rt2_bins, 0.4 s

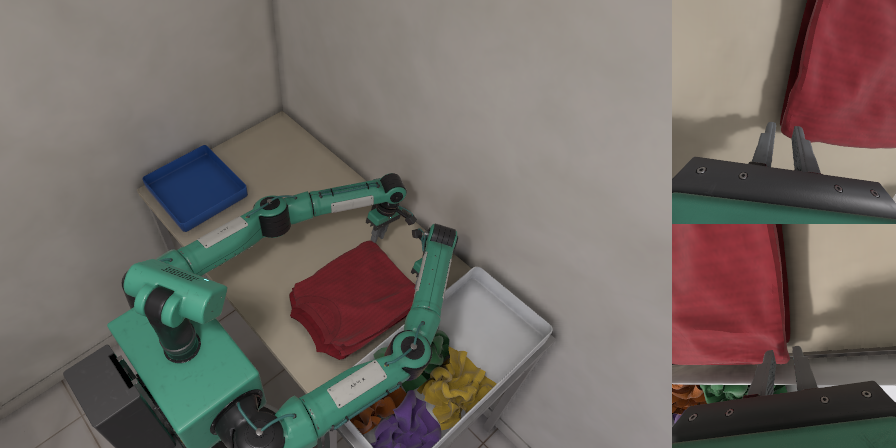R 748 -112 88, -21 0 -98, 98 0 -21, 23. L 771 113 88, -22 0 -98, -98 1 22, 22. Base. Camera -27 -627 1543, 39 47 -79, 76 -64 0

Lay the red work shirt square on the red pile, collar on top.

0 131 101 156 128 104 128 203 119 159 154 129 102 128 198 128 128 128
